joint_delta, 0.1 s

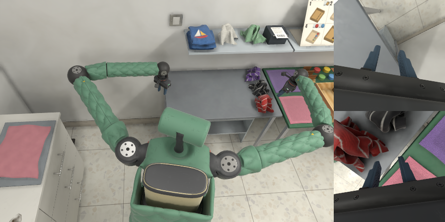R joints 110 69 -117 76 -66 80 -60, 802 -681 815, 5 27 -96, 89 -46 -8, 39. L joints 108 48 -103 122 100 -84 42, 641 157 862, 0 1 -100, 50 87 1, 40. Torso joints 454. Base. Camera -488 7 2120, 61 6 -79, 14 -99 3

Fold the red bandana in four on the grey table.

R478500518480535511398502
